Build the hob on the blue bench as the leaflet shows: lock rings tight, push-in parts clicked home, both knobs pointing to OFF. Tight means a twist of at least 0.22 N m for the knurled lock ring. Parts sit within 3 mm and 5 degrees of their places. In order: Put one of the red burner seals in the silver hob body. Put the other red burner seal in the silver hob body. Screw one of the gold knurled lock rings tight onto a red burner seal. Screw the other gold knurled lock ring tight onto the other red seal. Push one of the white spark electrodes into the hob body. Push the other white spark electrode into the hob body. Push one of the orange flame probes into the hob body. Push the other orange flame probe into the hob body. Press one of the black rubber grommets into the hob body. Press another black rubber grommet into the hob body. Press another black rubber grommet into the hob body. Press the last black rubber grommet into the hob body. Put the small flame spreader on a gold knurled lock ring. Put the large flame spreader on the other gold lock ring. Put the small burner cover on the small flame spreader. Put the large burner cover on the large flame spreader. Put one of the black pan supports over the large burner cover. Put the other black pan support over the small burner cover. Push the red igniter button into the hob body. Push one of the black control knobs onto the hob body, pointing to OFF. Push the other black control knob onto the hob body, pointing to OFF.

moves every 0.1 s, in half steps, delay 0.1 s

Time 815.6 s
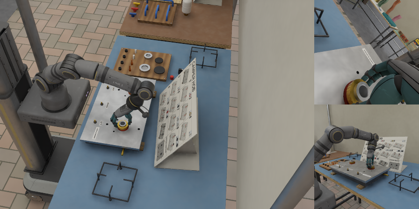C549 R467792472501600500401501487044t512510605i520566605m506566606e418733499

Rt500496500i500504500m500505500
Rt500492499i500509500m500510499
Ri500509500
Rt500496500
Rm499502500
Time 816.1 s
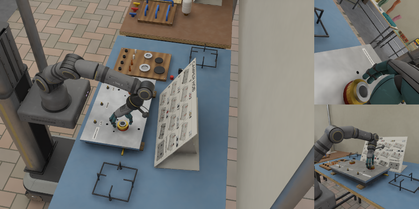C549 R467792471501600500401501487060t512503604i521575606m506575605e418733499

hold
hold
Rt501500500
R500502500
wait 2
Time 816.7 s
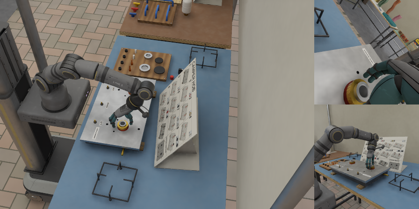C549 R467792472501600500401501487062t513502605i521576605m505576605e418733499

hold
R500498500500480500500e499488523
R503498500500454500500e489476532
R502498501500422500500
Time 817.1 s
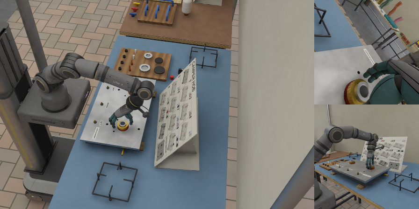C549 R467792472501600500403501475062t513502605i521576605m505576605e418732502

R500500500500398500500
R498498499500384500500
R498498499500380500500
R498498499500380500500
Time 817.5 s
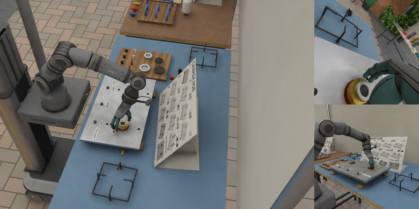C549 R467793471501600501441501420062t513502605i520576605m505576605e407722509

R500500500498380499500
R500500500498380499500
R500498500500380500500
R500498500500386500500
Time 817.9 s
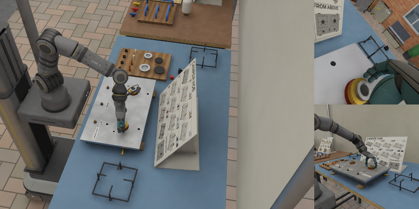C549 R467793472500600501513501401062t513502605i520576605m505576605e392715519

R500498500500392500500
R500500500501402498500
R501498498501414498500
R504496495501424498500
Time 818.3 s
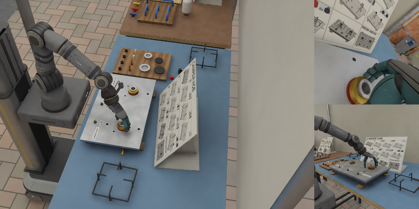C549 R466793472499600501570501429062t513502605i520576605m505576605e384714524

R504496495501428498500
R503498497500426500500
R501500498500422500500
R501500498500414500500
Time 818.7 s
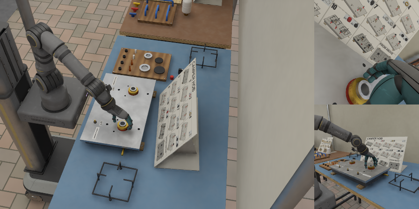C549 R466793472498600500595502467062t513502605i520576605m505576605e385714522

R504498498501400498500
R504498498501388498500
R503498500501380498500e546524422
R500500500501378498500
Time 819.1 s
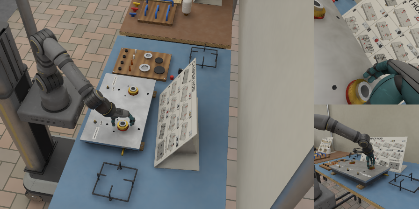C549 R467792471499600499594501533062t513502605i520576605m505576605e392716512

R498500499501378498500
R498500499500378500500
R500502497502380501500
R501502498500388503500
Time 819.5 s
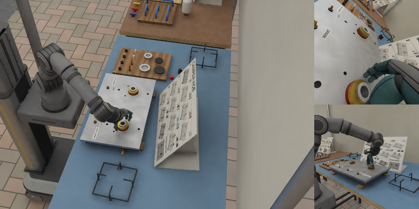C549 R467792471500600499536501593062t513502605i520576605m505576605e402724497

R501502498502408501500
R500500500500434500500
R500500500500464500500
hold
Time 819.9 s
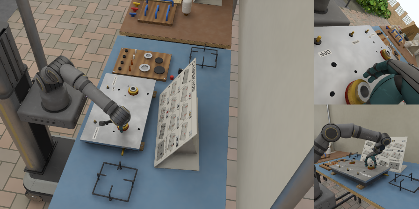C549 R467792471500600500499500600062t513502605i520576605m505576605e409732491

hold
hold
R502502501
Rt500502500i500498500m500497500
R502502501t500504500i500495500m500495500
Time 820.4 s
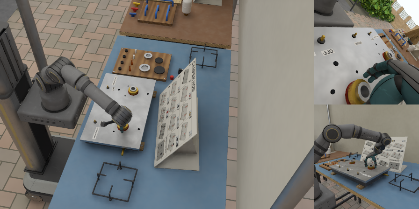C549 R467793471500600499498501600061t513502605i520576605m505576605e409732491

Rt500504500
Rt500504500i500495500m500495500
Rt500504500i500495500m500495500
Rt500504500i500495500m500495500
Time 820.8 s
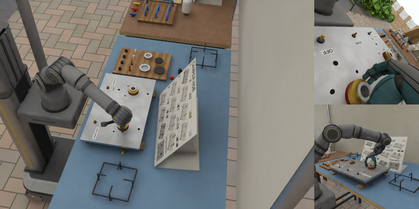C549 R467793471500600499498501600050t513507605i520570605m505570605e409732491

Rt500504500i500495500m500495500
Rt500504500i500495500m500495500
Rt500499500i500495500m500495500
Rt500499500i500497500m501500500
Rt500510499i499496499m500496499
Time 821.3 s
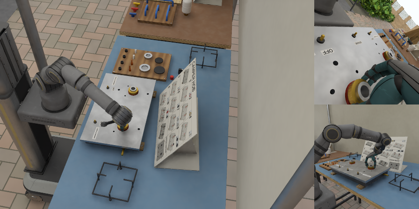C549 R467793471500600499498501600041t513510605i520564605m505564605e409732491

Rt501522496i499492498m500491497
Rt502529494i498487497m499486496
Rt502526494i498486497
Rt503528494i498484497m500485496
hold
Rt503528493
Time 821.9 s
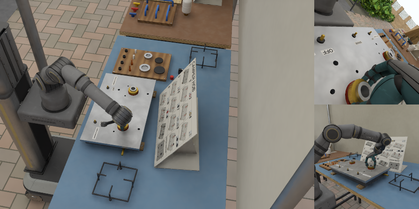C549 R467793471500600499498501600039t512512605i520563605m505563605e409732491

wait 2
R498500499500516500500
R498498499500532500500
R498498499500544500500
R500498500500546500500
